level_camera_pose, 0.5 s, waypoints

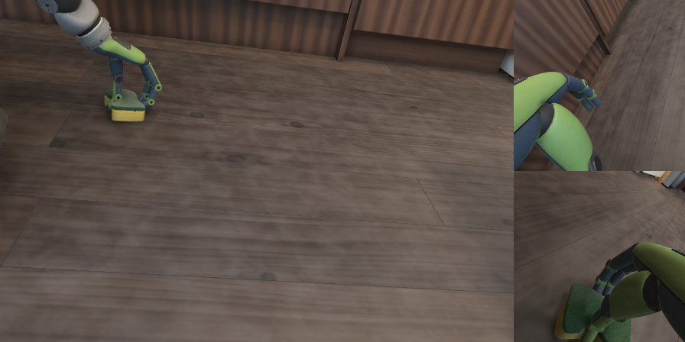R -223 430 808, 0 100 0, 91 0 41, 45, tips 14 8 146, 23 68 144, 6 69 144. L -139 172 935, 0 100 0, -67 0 -74, 118, tips 15 27 141, 23 -110 144, 6 -110 144. Camera 452, 8 58 81, 99 -13 0
R444608452500600500591500541045t500500500i500500500m500500500 L465543484500600500433500426118t500500500i500500500m500500500

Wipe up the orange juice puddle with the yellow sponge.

R457596443500600500591500541031t501506501i500499500m500499500
